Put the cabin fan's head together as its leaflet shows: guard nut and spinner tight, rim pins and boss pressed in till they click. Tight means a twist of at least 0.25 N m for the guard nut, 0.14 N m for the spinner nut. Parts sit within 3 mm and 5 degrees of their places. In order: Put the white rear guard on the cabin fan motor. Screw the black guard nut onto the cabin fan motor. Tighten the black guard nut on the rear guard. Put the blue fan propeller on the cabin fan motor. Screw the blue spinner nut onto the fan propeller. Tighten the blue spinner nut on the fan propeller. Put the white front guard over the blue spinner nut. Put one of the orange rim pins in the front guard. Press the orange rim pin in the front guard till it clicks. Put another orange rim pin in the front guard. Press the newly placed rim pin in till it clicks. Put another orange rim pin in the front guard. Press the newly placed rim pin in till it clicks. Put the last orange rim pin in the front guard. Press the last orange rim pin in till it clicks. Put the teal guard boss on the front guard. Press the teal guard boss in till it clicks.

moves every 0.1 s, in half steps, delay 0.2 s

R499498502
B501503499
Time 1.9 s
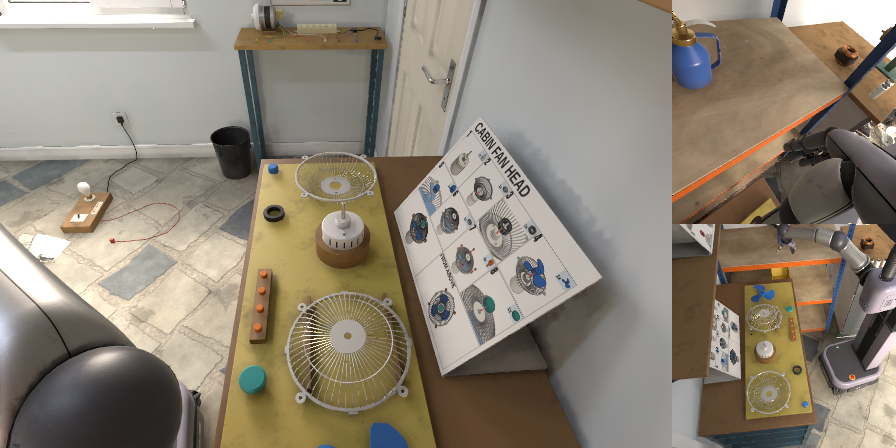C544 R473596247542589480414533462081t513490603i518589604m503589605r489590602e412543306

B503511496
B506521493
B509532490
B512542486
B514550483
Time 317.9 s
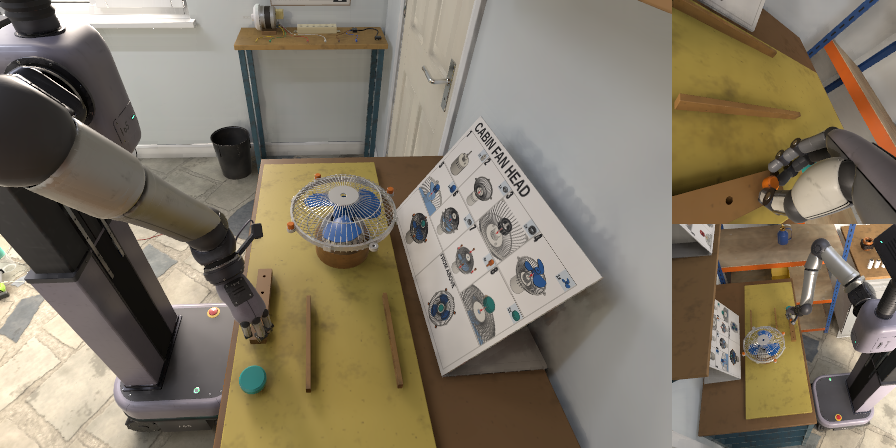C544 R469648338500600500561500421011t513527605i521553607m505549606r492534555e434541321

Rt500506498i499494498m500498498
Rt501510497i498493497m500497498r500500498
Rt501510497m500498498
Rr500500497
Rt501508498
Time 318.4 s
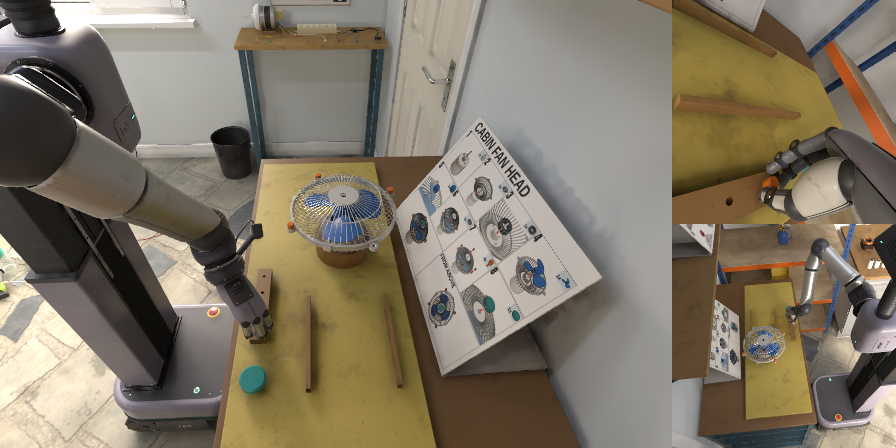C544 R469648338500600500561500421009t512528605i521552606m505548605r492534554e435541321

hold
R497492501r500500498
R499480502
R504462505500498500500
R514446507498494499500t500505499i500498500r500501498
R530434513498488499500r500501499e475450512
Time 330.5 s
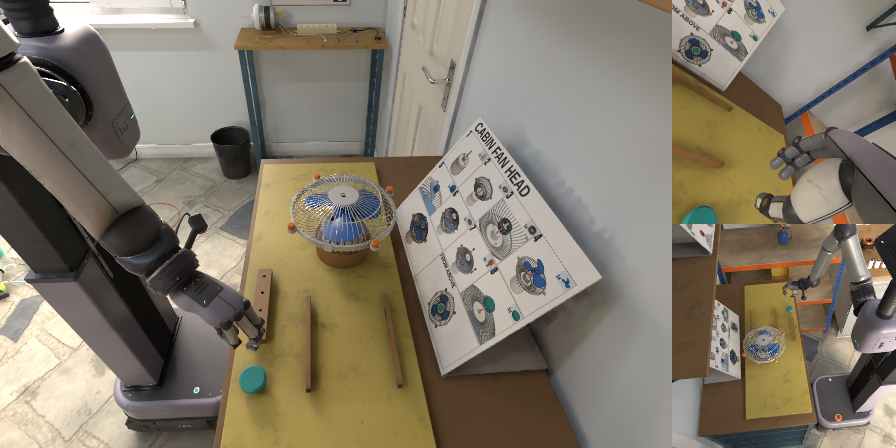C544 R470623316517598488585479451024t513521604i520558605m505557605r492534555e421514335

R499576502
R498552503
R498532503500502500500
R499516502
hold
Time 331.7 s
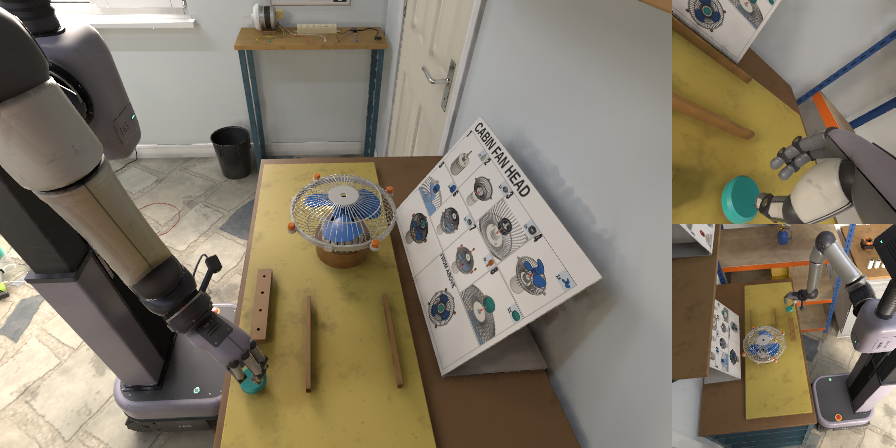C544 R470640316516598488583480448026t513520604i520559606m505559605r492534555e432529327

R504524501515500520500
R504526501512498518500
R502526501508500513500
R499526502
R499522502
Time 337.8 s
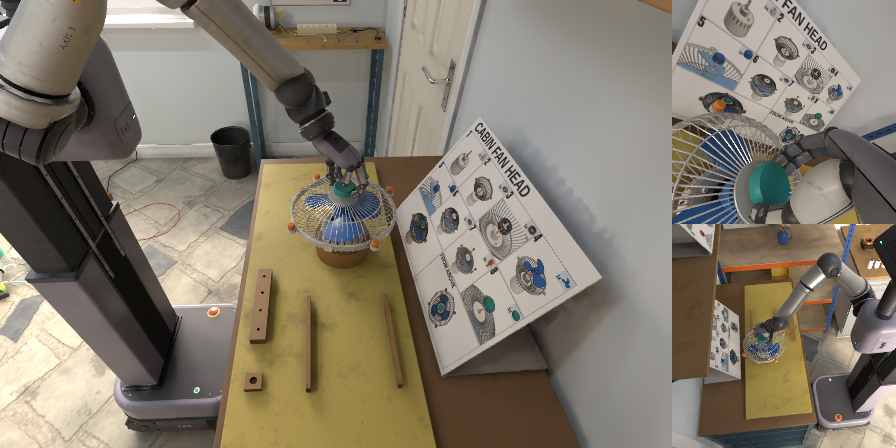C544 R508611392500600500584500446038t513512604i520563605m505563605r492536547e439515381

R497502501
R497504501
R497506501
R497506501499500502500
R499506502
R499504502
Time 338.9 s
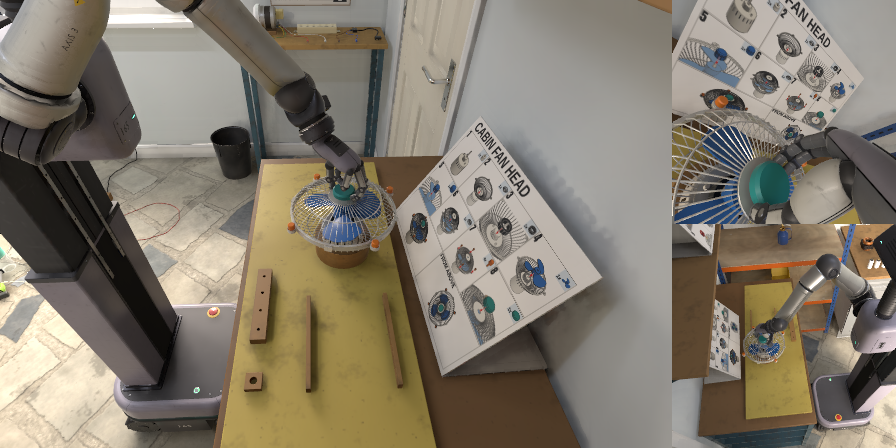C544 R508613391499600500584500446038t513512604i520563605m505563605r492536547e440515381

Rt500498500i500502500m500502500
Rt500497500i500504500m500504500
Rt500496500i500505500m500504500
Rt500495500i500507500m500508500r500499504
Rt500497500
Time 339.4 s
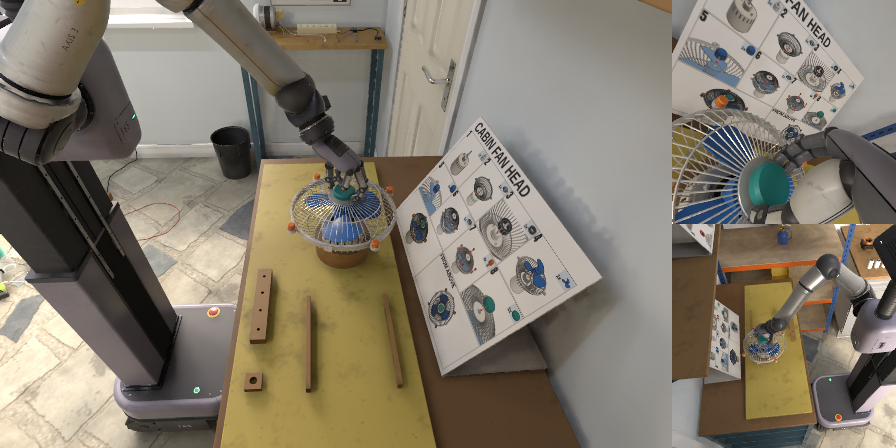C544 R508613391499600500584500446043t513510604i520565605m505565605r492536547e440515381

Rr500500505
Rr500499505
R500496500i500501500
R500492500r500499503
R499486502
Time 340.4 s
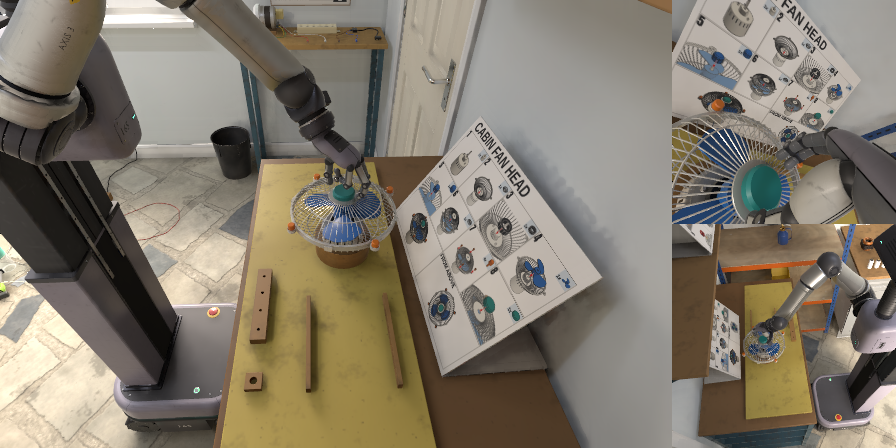C544 R508610391500600500584500446054t513506604i520573605m505573605r492534555e438514380

R526498483
R524498485
R521500487501500498500
R512504493
R505508496
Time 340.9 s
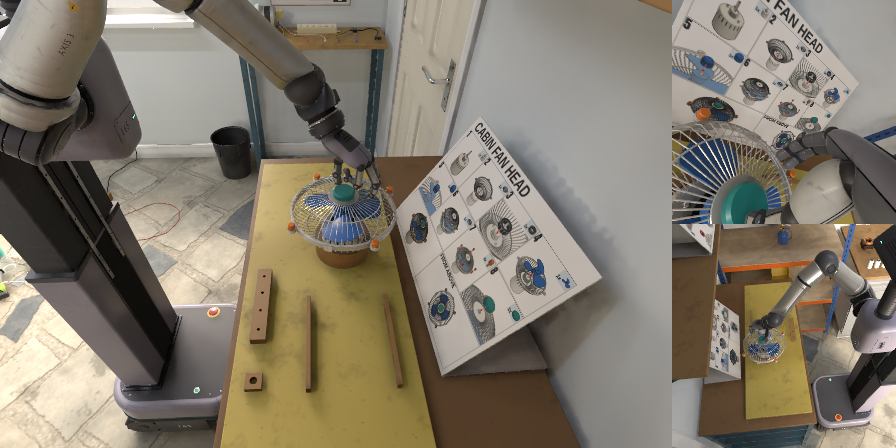C544 R513608388499600500584501446054t513506604i520573605m505573605r492534555e440516376

R500510500
R499510502
R499510502e503504514
R499508502e503504514
R499510502t500501500e502504511
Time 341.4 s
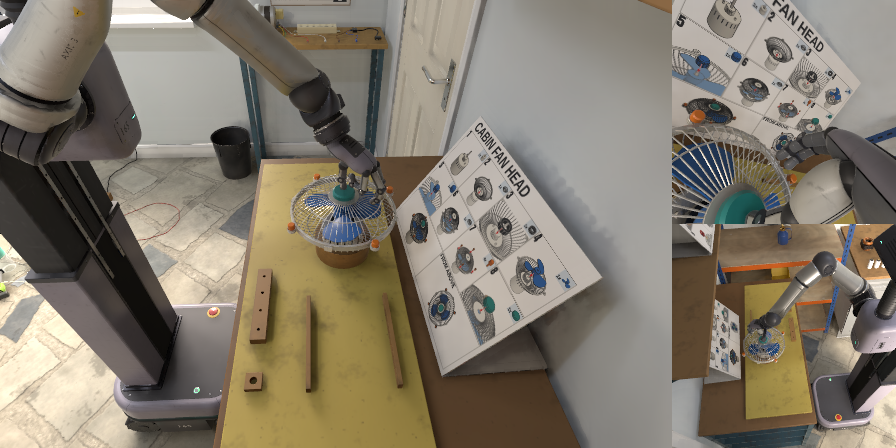C544 R514611387500600500585500447055t513505604i520573605m505573605r492534555e442517376

R499512502e504506508
Re504506505
hold
hold
R499502502t501492501i500508500m500508500
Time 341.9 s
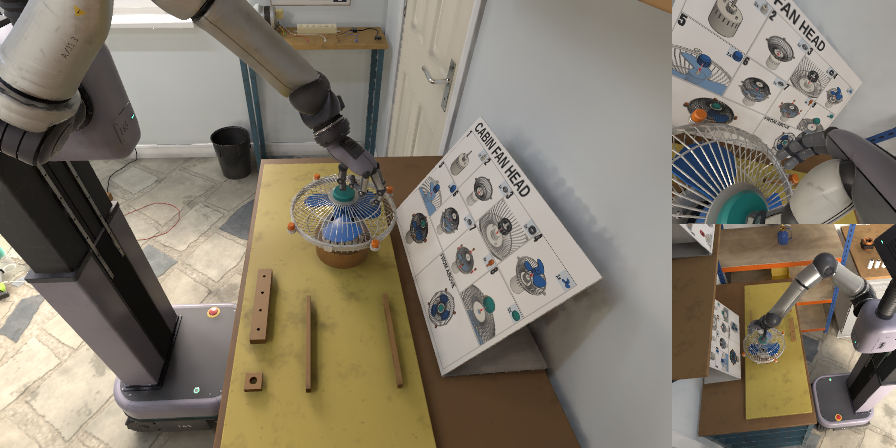C544 R515611387500600501585500447055t512505604i520573605m505573605r492534555e442517377

R497490501t501491500
R494474501497500498500t501490500
R489456498497500493500
R472444491499500487500t500499500
R453444483499500480500t500502500
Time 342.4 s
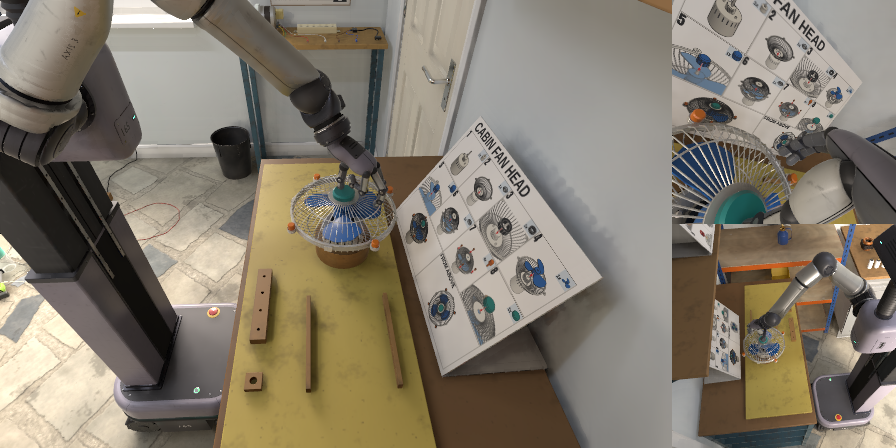C544 R515610387500600501585501447069t513498605i520580605m505580605r492534555e441517376

R436448476499500473500
R424452470500500468500e404446546
R419458470501500469500t499500500e408452525
R422462469502502472500e421462492
R434468473501502474500e437470460
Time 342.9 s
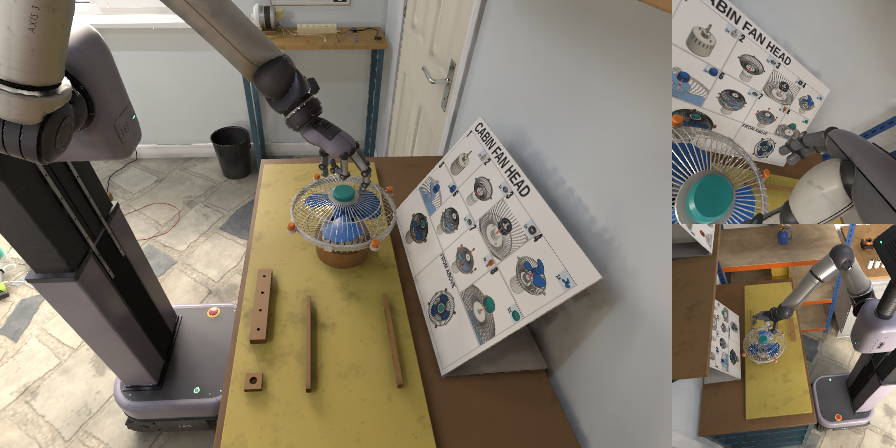C544 R505598383516599500584487447070t513498605i520580605m505580605r492534555e426506381

R445472478501500477500e452478446
R458478484501500481500e469486431
R471484490502500487500e485496422
R483490496500500493500e495500439
hold
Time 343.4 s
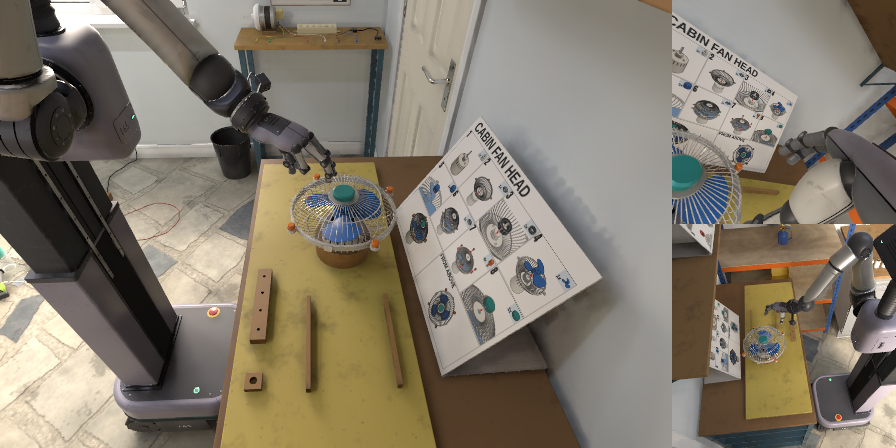C544 R492591377534594501579471446070t512497605i520580605m505580605r492534555e413499373

hold
hold
hold
R499500502
hold
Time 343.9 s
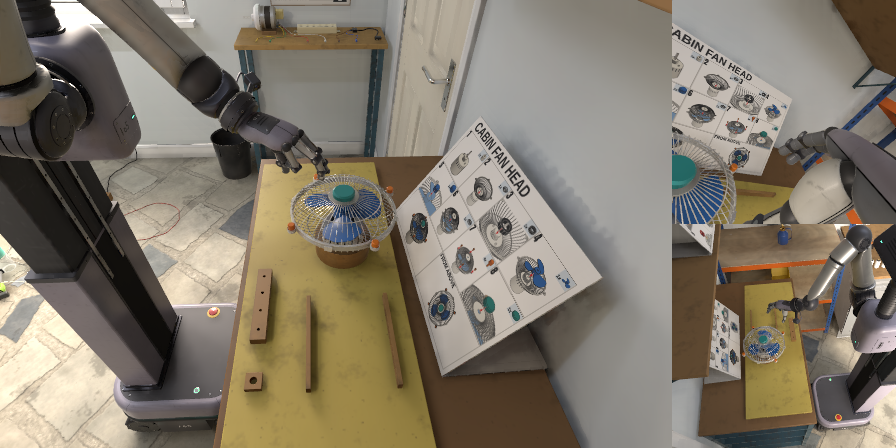C544 R490590376537593501578469446070t512497605i520580605m505580605r492534555e412500365

hold
hold
hold
hold
hold
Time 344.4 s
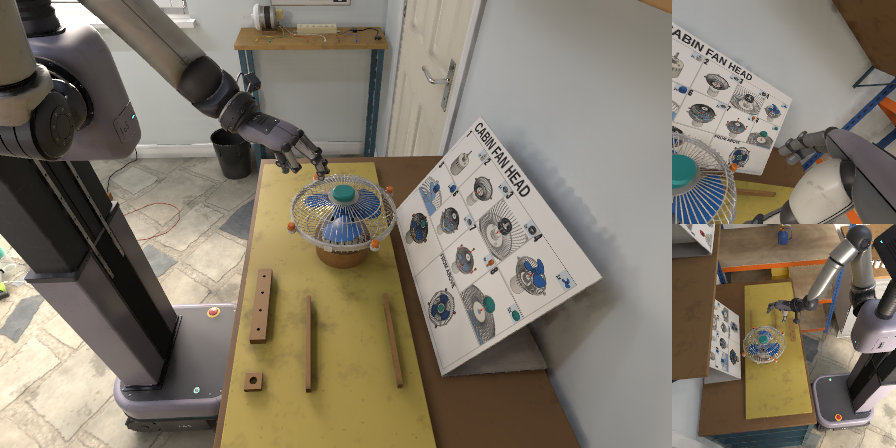C544 R490590376537593501578469446070t512497605i520580605m505580605r492534555e412500366

hold
hold
hold
hold
hold
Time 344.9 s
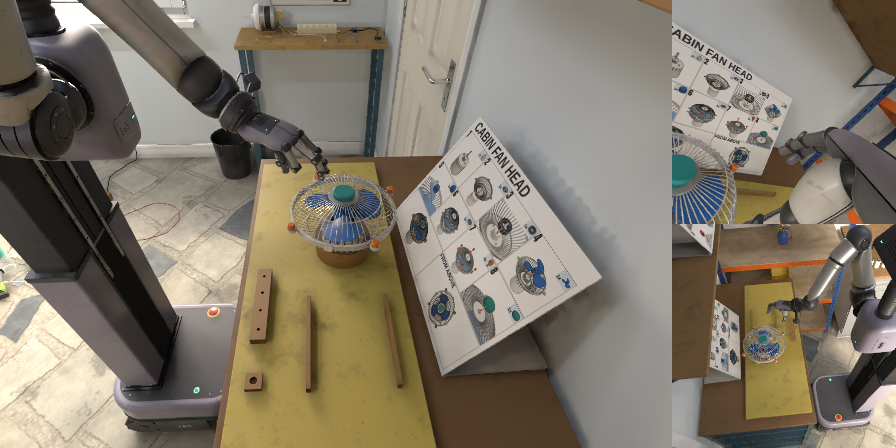C544 R490590376537593501578469446070t512497605i520580605m505580605r492534555e412500366

done
